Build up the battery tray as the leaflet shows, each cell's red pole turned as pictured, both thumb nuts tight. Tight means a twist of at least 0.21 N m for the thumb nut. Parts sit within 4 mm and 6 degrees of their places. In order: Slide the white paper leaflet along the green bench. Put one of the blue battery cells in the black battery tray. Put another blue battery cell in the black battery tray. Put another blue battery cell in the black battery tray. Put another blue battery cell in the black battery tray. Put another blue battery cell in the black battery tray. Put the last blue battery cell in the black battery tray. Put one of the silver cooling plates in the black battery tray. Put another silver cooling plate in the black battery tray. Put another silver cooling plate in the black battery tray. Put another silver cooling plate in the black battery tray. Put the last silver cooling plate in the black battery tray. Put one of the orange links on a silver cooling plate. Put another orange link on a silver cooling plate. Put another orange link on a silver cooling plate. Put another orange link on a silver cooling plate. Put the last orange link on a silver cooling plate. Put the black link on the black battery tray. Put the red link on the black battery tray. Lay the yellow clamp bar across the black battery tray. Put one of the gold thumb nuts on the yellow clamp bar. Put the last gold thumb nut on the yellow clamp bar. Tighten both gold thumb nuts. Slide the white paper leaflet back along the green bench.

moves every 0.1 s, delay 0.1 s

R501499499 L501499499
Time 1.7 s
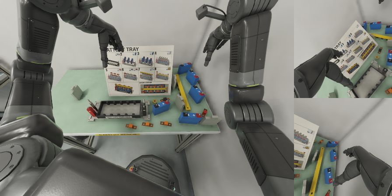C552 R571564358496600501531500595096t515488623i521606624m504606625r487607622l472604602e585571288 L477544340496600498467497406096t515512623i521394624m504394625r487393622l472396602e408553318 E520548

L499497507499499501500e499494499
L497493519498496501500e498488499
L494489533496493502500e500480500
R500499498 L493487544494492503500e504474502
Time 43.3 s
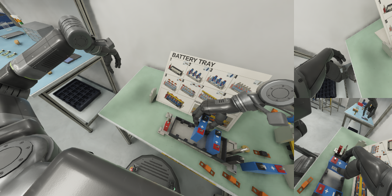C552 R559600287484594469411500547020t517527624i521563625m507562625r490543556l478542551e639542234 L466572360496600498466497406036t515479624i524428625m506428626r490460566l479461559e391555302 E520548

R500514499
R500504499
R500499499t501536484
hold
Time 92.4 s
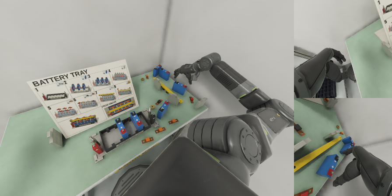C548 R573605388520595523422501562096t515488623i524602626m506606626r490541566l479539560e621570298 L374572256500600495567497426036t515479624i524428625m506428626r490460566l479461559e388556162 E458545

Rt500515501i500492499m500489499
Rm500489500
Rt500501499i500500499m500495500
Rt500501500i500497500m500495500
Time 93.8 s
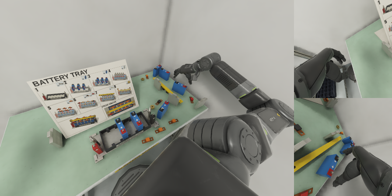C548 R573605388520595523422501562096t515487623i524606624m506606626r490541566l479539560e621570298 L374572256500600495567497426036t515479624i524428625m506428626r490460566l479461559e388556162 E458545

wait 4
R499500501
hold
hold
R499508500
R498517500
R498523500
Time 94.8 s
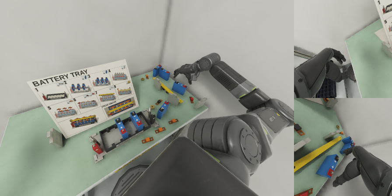C548 R573607388520595523422501562096t515487623i524606624m506606625r490541566l479539560e621570298 L374572256500600495567497426036t515479624i524428625m506428626r490460566l479461559e388556162 E458545

R499523500e501505495
R500521500e500507496
R499517500e500505497
R499509499e501501497
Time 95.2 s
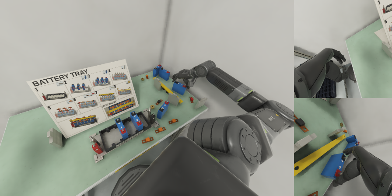C548 R573616388520595523422501562096t515487623i524606624m506606625r490541566l479539560e621571297 L374572256500600495567497426036t515479624i524428625m506428626r490460566l479461559e388556162 E458545

R499504499
hold
Rt501501501
R500501500m500497500
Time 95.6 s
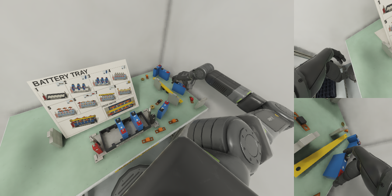C548 R573619388519595523422501562096t515487623i523607624m506606625r490541566l479539560e621571297 L374572256500600495567497426036t515479624i524428625m506428626r490460566l479461559e388556162 E458545

Rm500495500
hold
Rm500495500
Rm500495500
hold
Rt500508502i500495501
Rt500525505i500487504m500490500r500500498l500500498
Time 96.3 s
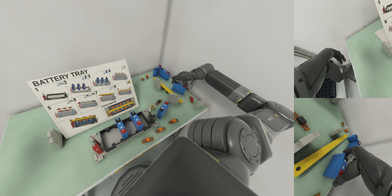C548 R573619388519595523422501562096t515487623i523607624m506600625r490541566l479539560e621571297 L374572256500600495567497426036t515479624i524428625m506428626r490460566l479461559e388556162 E458545

Rt501540504i500480505m500481500r500500497l501500497
Rt502543503i499479505m500478499
Ri499477505r500500497l501501497
Rr500500497
Rl500500498
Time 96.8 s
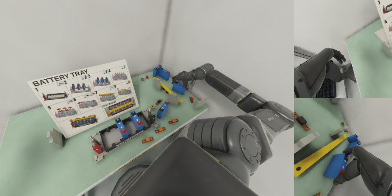C548 R573619388519595523422501562096t514491624i524605625m506599626r490541563l479540557e621571297 L374572256500600496567497426036t515479624i524428625m506428626r490460566l479461559e388556162 E458545

R500499501i499479504r500500497l500500498
R500496501
R499484501r500501497l500501498
R498470500
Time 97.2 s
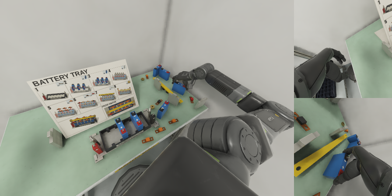C548 R573619388520595523422501562095t515491624i524603625m506599626r490541559l479540554e621571297 L374572256500600495567497426036t515479624i524428625m506428626r490460566l479461559e388556162 E458545

R495456499i498481504r499501498l500501498e499495506
R493449497e497495510
R481451494499501499500e496492515
R469459489498502498500t500541502r500501499e493486522
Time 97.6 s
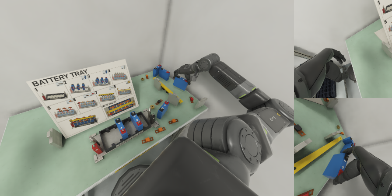C548 R572604388519595523422501562095t516491624i524605625m506599626r490542557l478541552e621569299 L374572256500600495567497426036t515479624i524428625m506428626r490460566l479461559e388556162 E458545

R459472484497503496500e492485524
R452481482497504496500
R448490480497504496500
R446496477496504496500
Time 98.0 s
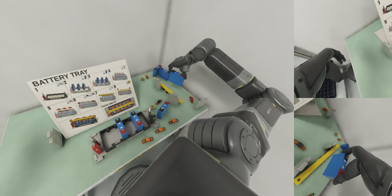C548 R557591382524595519425506565095t516492624i523605625m506599626r490542556l478541551e617563308 L374572256500600495567497426036t515479624i524428625m506428626r490460566l479461559e388556162 E458545

R447499475496504497500
R447500472497504498500
R449499469497504498500
R452498466497504498500
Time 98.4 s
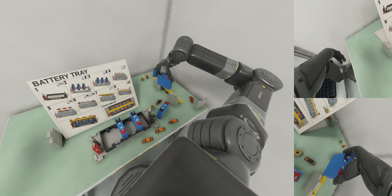C548 R535591371530595513429513569095t516492624i523605625m506599626r490542556l478541551e609552322 L374572256500600495567497426036t515479624i524428625m506428626r490460566l479461559e388556162 E458545

R454497463498504498500t499540502m500478499r500501499e461474531
R455497462498505498500e457470530
R456497461498505499500
R457498459498504499500
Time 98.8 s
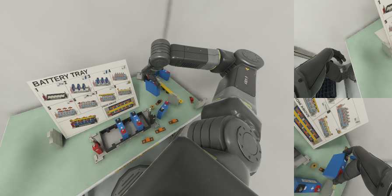C548 R516591356533594508434517573095t516492624i523605625m506599626r490543556l478541551e593541336 L374572256500600495567497426036t515479624i524428625m506428626r490460566l479461559e388556162 E458545

R460498457499504499500
R463497458499504500500
R464497457499504500500e439477510
R463497457500503500500e435476505
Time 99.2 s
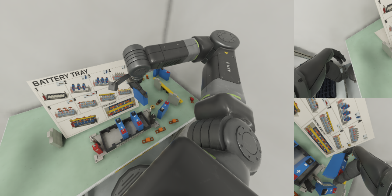C548 R499590338535594504438519576095t516492624i523605625m506599626r490543556l478541551e570531345 L374572256500600495567497426036t515479624i524428625m506428626r490460566l479461559e389556162 E458545

R462498457501503501500e433479500
R462498456502503502500e432484495
R464499454503503503500e431481486
R467500454504503504500e434475476
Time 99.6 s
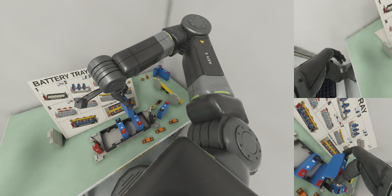C548 R482590320534594504442517579095t516492624i523605625m506599626r490543556l478541551e542523345 L374573256500600495567497426036t515479624i524428625m506428626r490460566l479461559e389556162 E458545

R467498452506502505500e434469465
R468499453507502505500e437471458
R472506459506502505500t498539502i499479504e444485460
R477515466505501504500e451500467
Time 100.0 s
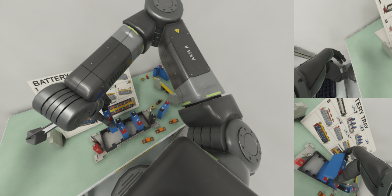C548 R468591302529595511444507582095t516492624i523605625m506599626r490543556l478541551e514511332 L374573256500600495567497426036t515479624i524428625m506428626r490460566l479461559e389556162 E458545

R488525480e465512481
R497531493501500501500
R502530501
R501524501
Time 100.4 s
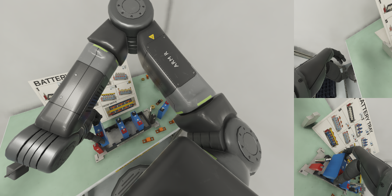C547 R461601293526595516445501583094t514491624i524603625m507599626r490543556l478541551e499515324 L375573257500600495567497426036t515479624i524428625m506428626r490460566l479461559e389556163 E458545

R500515500
R500506499t501540502i498482504
R501500500
hold
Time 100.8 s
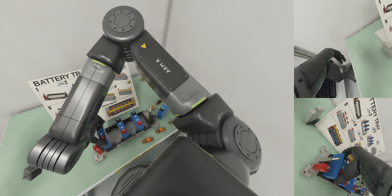C548 R461609293526595516445501583095t514492624i524604625m507599626r490543556l478541551e495520324 L375573257500600495567497426036t515479624i524428625m506428626r490460566l479461559e389556163 E458545

hold
hold
hold
Rt502540502i498479504
R502498499
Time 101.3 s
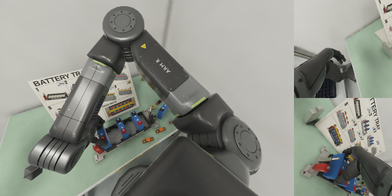C548 R461609293526595516445501583095t514491624i524605625m506598626r490543556l478541551e495520324 L375573257500600495567497426036t515479624i524428625m506428626r490460566l479461559e389556163 E458545

R503498499
hold
R502497500
hold
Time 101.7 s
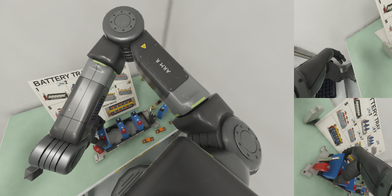C548 R461609293526595516445501583094t516491624i523603625m506599626r490543556l478541551e495520324 L375573257500600495567497426036t515479624i524428625m506428626r490460566l479461559e389556163 E458545

hold
R501499501500500498500
R501499501500499495500
R500499501500499493500
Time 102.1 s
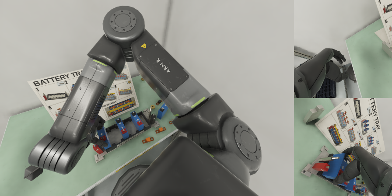C548 R461609293527595516445502583094t516491624i523603625m506599626r490543556l478541551e495520324 L375573257500600495567497426036t515479624i524428625m506428626r490460566l479461559e389556163 E458545

R499498501500499493500
R498500501499499493500
R498502501499499493500
R497502500500497496500
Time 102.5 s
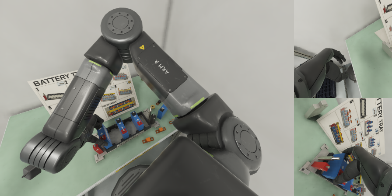C548 R461610294536592516444508582094t516491624i523603625m506599626r490543556l478541551e494521323 L375573257500600495567497426036t515479624i524428625m506428626r490460566l479461559e389556163 E458545

R497500499501495499500t499539502i498482504
R498499500500496500500
R499500501500498500500
R500500501501499501500
